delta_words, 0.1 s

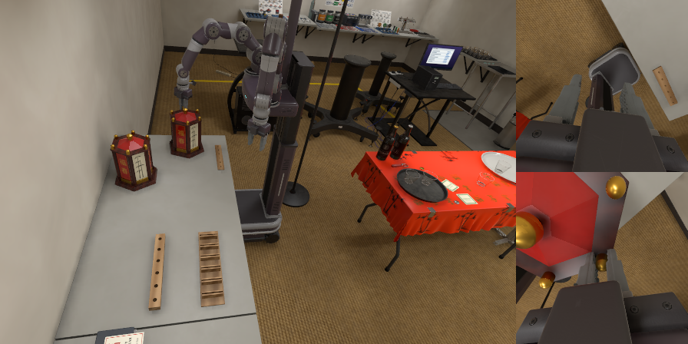R -341 868 1597, -1 100 0, -92 -1 38, 17. L 89 765 1129, 0 100 0, -82 0 57, 56. Base. Camera 1105, 8 63 77, 99 -13 0

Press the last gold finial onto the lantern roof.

R down 2 tipaway 0 open 15 L right 0 B500500500
